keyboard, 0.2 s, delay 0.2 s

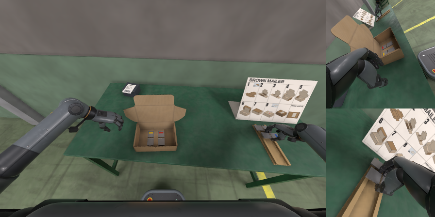R 678 629 319, 0 100 0, 8 0 100, 35, tips 16 27 123, 26 78 124, 6 78 124, -14 42 57. L -270 523 310, 0 100 0, -96 0 -28, 40, tips 16 -18 124, 26 -75 125, 6 -75 124, -15 -75 121. Base. Head 0 49. Camera 667, 0 75 66, 100 0 0

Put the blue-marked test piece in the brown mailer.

R> r4 x15
